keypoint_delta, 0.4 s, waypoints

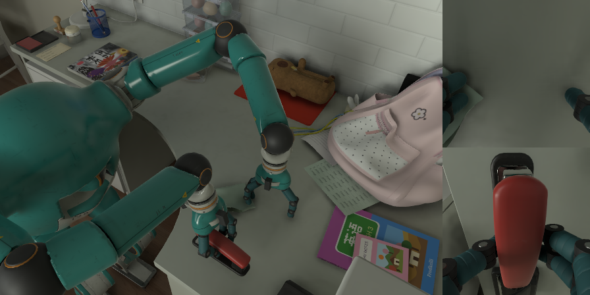R -6 745 395, 21 97 -13, 54 0 84, 17, tips 0 -16 144, 12 15 145, -12 19 146. L 127 809 550, 2 100 -8, 88 -5 -46, 99, tips 0 59 146, 12 -57 146, -12 -57 147. Camera 829, 0 73 69, 100 1 0

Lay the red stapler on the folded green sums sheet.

R471457541511502531482502510t500520491i500483493m500479491 L500501500496499502504500498t500499500i500500501m500500499
